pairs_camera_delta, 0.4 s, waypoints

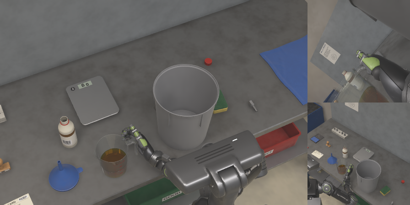R -118 145 1774, -98 -1 -20, -11 -82 57, 0, tips 61 87 73, 26 82 94, 5 85 100, -15 80 95, -35 70 82. Camera 1637, 0 -59 -81

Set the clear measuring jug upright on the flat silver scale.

position x=-2 y=+1 z=-1 rotation rx=+0.0 ry=+0.0 rz=-0.1 thumb thumb_x=+0 thumb_y=+0 thumb_z=+0 index index_x=+0 index_y=-6 index_z=-3 middle middle_x=+0 middle_y=-6 middle_z=-3 ring ring_x=+0 ring_y=-5 ring_z=-3 little little_x=+0 little_y=-5 little_z=-3
